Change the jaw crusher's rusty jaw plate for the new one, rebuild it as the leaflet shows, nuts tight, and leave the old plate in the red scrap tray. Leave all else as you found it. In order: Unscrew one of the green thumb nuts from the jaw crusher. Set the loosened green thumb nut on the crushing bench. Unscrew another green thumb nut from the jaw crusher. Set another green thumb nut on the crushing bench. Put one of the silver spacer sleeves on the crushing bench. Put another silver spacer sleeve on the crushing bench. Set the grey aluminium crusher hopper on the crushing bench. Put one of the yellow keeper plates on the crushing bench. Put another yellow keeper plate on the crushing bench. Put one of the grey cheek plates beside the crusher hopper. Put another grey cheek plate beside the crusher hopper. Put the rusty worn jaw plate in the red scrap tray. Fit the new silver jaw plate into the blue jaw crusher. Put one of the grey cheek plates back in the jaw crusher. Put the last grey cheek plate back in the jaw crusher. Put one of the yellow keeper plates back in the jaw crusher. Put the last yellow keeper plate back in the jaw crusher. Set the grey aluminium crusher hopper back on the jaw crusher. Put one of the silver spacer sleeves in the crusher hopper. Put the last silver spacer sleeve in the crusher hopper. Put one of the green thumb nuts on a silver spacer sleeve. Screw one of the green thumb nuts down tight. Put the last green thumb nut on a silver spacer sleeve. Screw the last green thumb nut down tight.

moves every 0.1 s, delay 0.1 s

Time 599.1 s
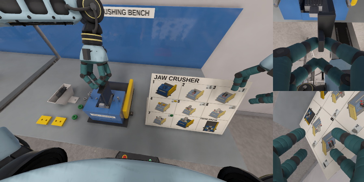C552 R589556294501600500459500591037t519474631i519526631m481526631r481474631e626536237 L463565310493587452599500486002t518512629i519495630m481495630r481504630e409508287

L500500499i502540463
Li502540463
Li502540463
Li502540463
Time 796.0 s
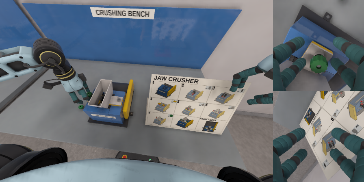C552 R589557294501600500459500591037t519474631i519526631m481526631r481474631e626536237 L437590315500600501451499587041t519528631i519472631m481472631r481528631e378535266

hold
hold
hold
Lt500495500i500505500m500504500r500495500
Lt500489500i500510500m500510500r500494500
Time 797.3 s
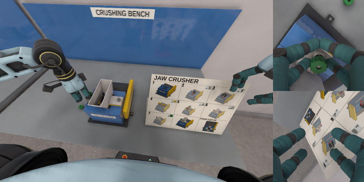C552 R589557294501600500459500591037t519474631i519526631m481526631r481474631e626536237 L438590314500600501446499584000t519508627i519496625m481481631r481520631e378535266

L499499504500530500500i500487506
L498500506500542500500t500504501r500495499
L498501506500547500500m500504499r500494499e501501504
L499501507500549500500m500505499
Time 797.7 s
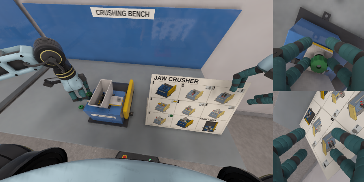C552 R589557295501600500459500591037t519474631i519526631m481526631r481474631e627536237 L437590316500600500483500599019t519518631i519483631m481480632r481521632e379534267

L501500506500549500500r500493499
L503500506500550500500m500505498r500492498
L504500506500550500500r500491498
L505500505500550500500m500506498
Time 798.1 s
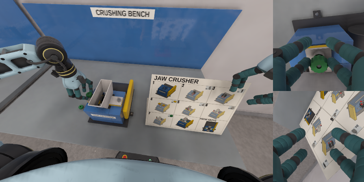C552 R589557294501600500459501591037t519474631i519526631m481526631r481474631e627537237 L437590319500600500539500592019t519518631i519483631m481481632r481521632e380533268

L506500504500548500500r500490497e504498507
L505500502500535500500r500489497
L503500500500520500500m500507498
Lr500488497
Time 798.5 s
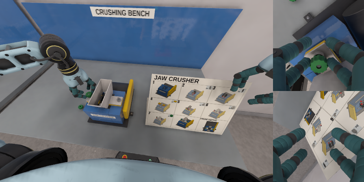C552 R589556294501600500459501591037t519474631i519526631m481526631r481474631e626536237 L438589320500600500574500567019t519518631i519483631m481480632r481521632e381532270

L501500497m500508498
Lr500487496
Lm500508497
L500500496500493500500t500510500i500489500m500498498r500497497
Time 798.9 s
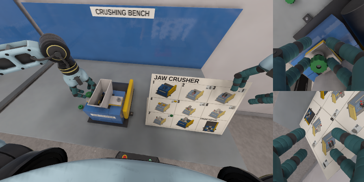C552 R589556294501600500459501591037t519474631i519526631m481526631r481474631e626536237 L438589321500600500575500566019t519518631i519483631m481480632r481521632e381532270

L498500494500478500500m500496498r500499497
L497500492500464500500m500495498r500500497
L496499491500455500500m500495499r500501498
L496499491500452500500m500495501r500501499
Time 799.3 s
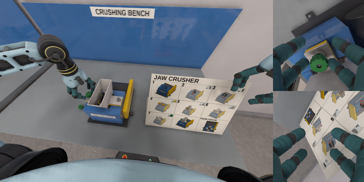C552 R589556294501600500459500591037t519474631i519526631m481526631r481474631e626536237 L437589319500600500550499587039t519527631i519473631m481476630r481523630e380533269

L496500492500451500500r500502499
L498501492500451500500r500503500
L500501491500451500500r500503501e497505497
L501500491500451500500r500503501
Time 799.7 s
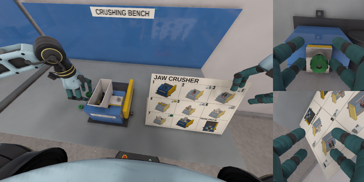C552 R589556294501600500459500591037t519474631i519526631m481526631r481474631e626536237 L437590317500600501495499600040t519528631i519472631m481472631r481525629e379534267

L502500491500451500500r500503502
L502500493500458500500
L501499495500473500500
hold
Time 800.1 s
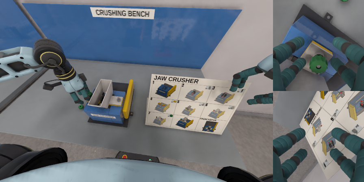C552 R589557294501600500459500591037t519474631i519526631m481526631r481474631e626536237 L437590315500600501449499586040t519528631i519472631m481472631r481528631e378535266

hold
L500500499
hold
Lt500496500i500505500m500504500r500495500
Lt500490500m500510500r500489500
Lt500493500i500506500m500510500r500495500
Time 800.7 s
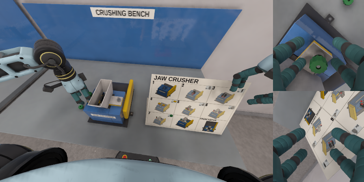C552 R589557294501600500459500591037t519474631i519526631m481526631r481474631e626536237 L437590314500600501446499584036t519526631i519474631m481474631r481526631e378535266

Lt500495500i500506500m500505500r500494500
Lt500497500i500506500m500499500r500499500
Lt500497499i500505498m500505498r500494498
Lt500490496i500515494m500517494r500482493
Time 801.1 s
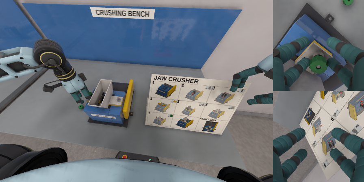C552 R589557294501600500459500591037t519474631i519526631m481526631r481474631e626536237 L437590314500600501446499584022t519518631i519481631m481479631r481522632e378535266

Lt500484493i500524488m500528488r500471487
Lt500484493i500524488m500530486r500469485
Lt500492496i500513493m500527487r500472487
L500499500500501500500t500510505i500486507m500501501r500498501
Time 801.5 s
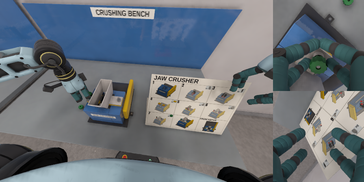C552 R589557294501600500459500591037t519474631i519526631m481526631r481474631e626536237 L437590314500600501446499584000t519507626i519496625m481481630r481520631e378535266

L499499501500514500500m500502501r500497501
L498499504500529500500t500509504r500496500
L498500506500542500500i500494502
L498500507500547500500m500504499r500494498
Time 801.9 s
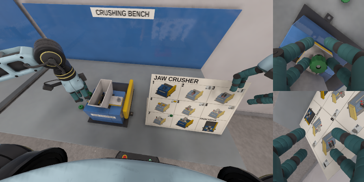C552 R589557294501600500459500591037t519474631i519526631m481526631r481474631e626536237 L437590315500600501463499593017t519517631i519484631m481480632r481521632e378534266

L499499507500549500500i500499500m500505499e502499505
L500499507500549500500r500494499
L501499507500549500500m500506498r500493498
L503499506500549500500m500506498
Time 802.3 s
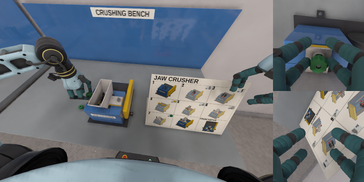C552 R589557294501600500459500591037t519474631i519526631m481526631r481474631e626536237 L437590318500600500519500598019t519517631i519483631m481480632r481520632e379533268

L504499506501549499500m500507498r500492498
L504499505501548499500
L503499503501535499500m500507498r500491497
L501499501500520500500
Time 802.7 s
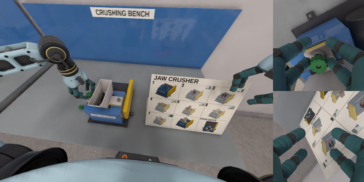C552 R589557294501600500459500591037t519474631i519526631m481526631r481474631e626536237 L438590320501600500568499573019t519517631i519482631m481480632r481520632e381532270

L500499499m500508497r500490497
hold
Lm500508497r500489496
Lm500508497
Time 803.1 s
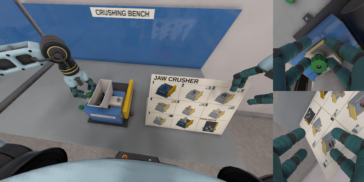C552 R589557294501600500459500591037t519474631i519526631m481526631r481474631e626536237 L438590321501600500576500565019t519517631i519482631m481481632r481521632e381531270

L499499497500493500500t500511500i500489500m500497498r500499497
L497499496500478500500m500495498r500500497e498505498
L496498493500464500500i500491500m500494498r500501497
L495499492500455500500m500494500r500502498
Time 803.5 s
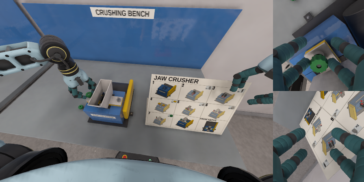C552 R589557294501600500459500591037t519474631i519526631m481526631r481474631e626536237 L438590320500600500561500579038t519527631i519473631m481477630r481523630e380533269

L496499491500452500500m500495501r500502499
L497500491500451500500r500502500
L498500491500451500500r500503501
L500500491500451500500r500503502
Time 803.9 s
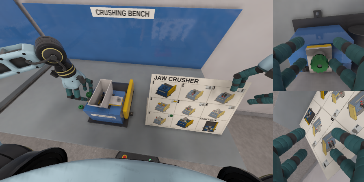C552 R589557294501600500459500591037t519474631i519526631m481526631r481474631e626536237 L437590317500600501510499600041t519528631i519472631m481473631r481525629e379534267

L501500491500451500500r500503502e498505497
L502500491500451500500
L502499492500458500500
L501499495500473500500
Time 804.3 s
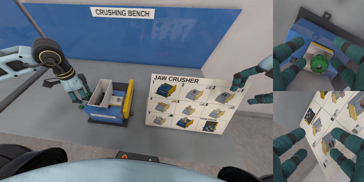C552 R589557294501600500459500591037t519474631i519526631m481526631r481474631e626536237 L437590315500600501456499590041t519528631i519472631m481473631r481528631e378535266

L501499497500487500500
hold
L500500499
hold
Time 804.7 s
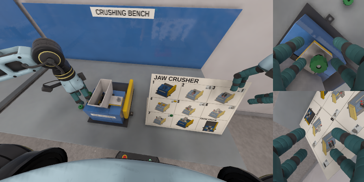C552 R589557294501600500459500591037t519474631i519526631m481526631r481474631e626536237 L437589314500600501446499584041t519528631i519472631m481473631r481528631e378535265

Lt500495500i500505500m500504500r500495500
Lt500489500m500510500r500489500
Lt500493500i500506500r500495500
Lt500495500i500506500m500504500r500494500
Lt500497500i500506500m500499500r500499500
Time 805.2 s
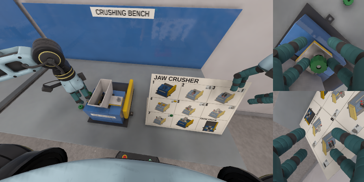C552 R589557294501600500459500591037t519474631i519526631m481526631r481474631e626536238 L437590314500600501446499584026t519520631i519478631m481479631r481522631e378535265

Lt500497499i500504499m500504499r500495499
Lt500491497i500514495m500516495r500484494
Lt500485493i500523489m500527489r500473488
L500499499500502500500t500486493i500522489m500527487r500473487
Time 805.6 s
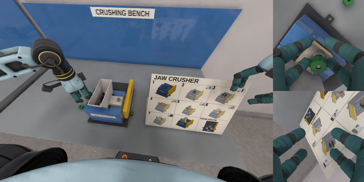C552 R589557294501600500459500591037t519474631i519526631m481526631r481474631e626536237 L437590314500600501446499584004t519511628i519491627m481481631r481519631e378535265

L499499501500514500500t500507503i500492504m500502500r500498500
L498499503500530500500
L498499505500542500500r500497500
L499500507500547500500i500493502m500504500
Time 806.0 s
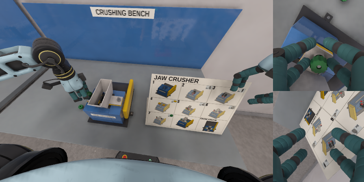C552 R589557294501600500459500591037t519474631i519526631m481526631r481474631e626536237 L437589315500600501470499595015t519517631i519485631m481480631r481521632e378535266

L500500508500549500500r500494500
L501499508500549500500m500505500r500494499e503498507
L502499507500549500500m500505499r500493499
L503499506500549500500m500506499r500493498
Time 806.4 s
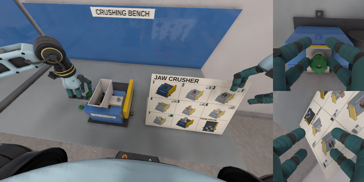C552 R589557294501600500459500591037t519474631i519526631m481526631r481474631e626536237 L437589318500600500525500597019t519517631i519482631m481480632r481521632e379533268

L504500506500550500500r500492497
L505500505500548500500m500507498r500491497
L504500503501536500500
Lr500490497
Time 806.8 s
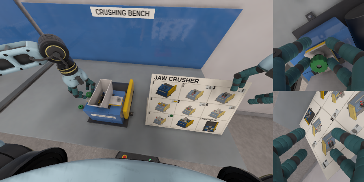C552 R589557294501600500459501591037t519474631i519526631m481526631r481474631e626536237 L438589320500600500571500570019t519517631i519482631m481480632r481521632e381531270

Lm500507497
Lm500508497r500489497
Lr500488496
hold
L499500497500493500500t500511500i500490500m500497498r500499497
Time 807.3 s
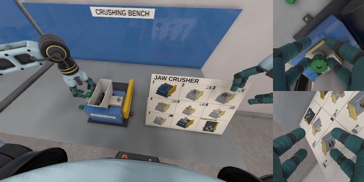C552 R589557294501600500459500591037t519474631i519526631m481526631r481474631e626536237 L438589321500600501576499565019t519517631i519482631m481480632r481521632e381531270

L498500494499478500500m500496498r500500497
L497500492499463500500i500491500m500495498r500502497
L497500491500455500500t500503500m500495500r500502498e496506495
L497500492500452500500m500495501r500502499
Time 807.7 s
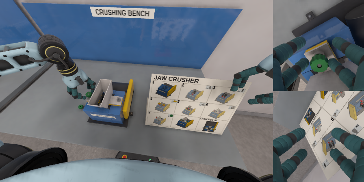C552 R589557294501600500459500591037t519474631i519526631m481526631r481474631e626536237 L437590319500600500550500587040t519528631i519473631m481476630r481523629e380532269

L497500491500451500500r500502500
L498500491500451500500r500503501
L500500491500451500500r500503502
L501500492500451500500r500503502
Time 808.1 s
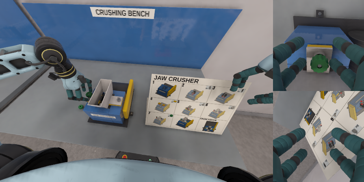C552 R589557294501600500459501591037t519474631i519526631m481526631r481474631e626536237 L437590317500600501495499600040t519528631i519472631m481473631r481526630e379534267

L502500492500450500500
L502499494500458500500e499502500
L502499496500473500500
hold
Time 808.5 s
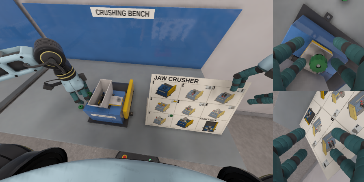C552 R589557294501600500459500591037t519474631i519526631m481526631r481474631e626536237 L438590315500600501449499586040t519528631i519472631m481473631r481528631e378535266

hold
L500500499500499500500
hold
hold
Lt500495500i500505500m500504500r500495500
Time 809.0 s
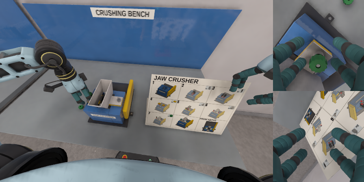C552 R589557294501600500459500591037t519474631i519526631m481526631r481474631e626537237 L438590315500600501446499584040t519528631i519472631m481473631r481528631e378535266

Lt500497499i500504499r500496499
Lt500486496i500521494m500520494r500479494
Lt500495500i500505500m500504500r500495500
Li500503501m500498501r500501501
Lt500501502i500497502m500500501r500500501
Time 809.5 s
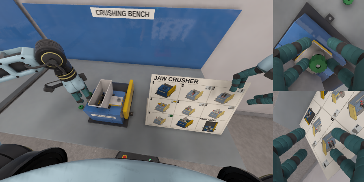C552 R589557294501600500459500591037t519474631i519526631m481526631r481474631e626537237 L438590315500600501446499584021t519519630i519483630m481478631r481522631e378535266

Lt500488496i500518493m500521492r500479492
Lt500476488i500536479m500539479r500462479
Lt500473484i500539472m500544471r500457471
L500499499t500487492i500521485m500538477r500462477
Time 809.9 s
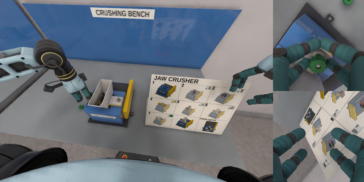C552 R589557294501600500459500591037t519474631i519526631m481526631r481474631e627537237 L438591315500600501446499584000t519508626i519498624m481480630r481519630e378535266

L500499500500502500500t500510505i500484507m500502501r500499501
L499499502500514500500m500503501
L498499504500530500500r500498501
L498499506500542500500m500506500r500496500
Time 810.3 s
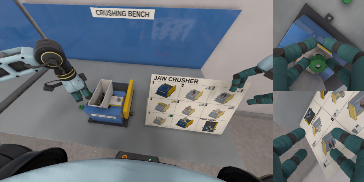C552 R589557295501600500459500591037t519474631i519526631m481526631r481474631e626537237 L437590315500600501458499591015t519517631i519486630m481479632r481521632e378535267

L498500507500547500500r500495500
L499500507500548500500m500506499r500494499
L500500506500549500500m500507498r500494499
L501500506500549500500m500507498
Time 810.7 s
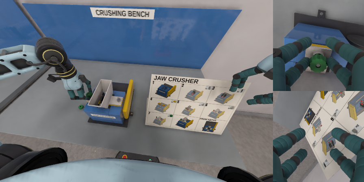C552 R589557294501600500459500591037t519474631i519526631m481526631r481474631e626537237 L437590318500600500512500599019t519518631i519483631m481480632r481520632e379534268

L502500506500549500500r500493498e503499506
L502500506500549499500m500508497
L503499505501548499500r500492498
L502499503501535500500
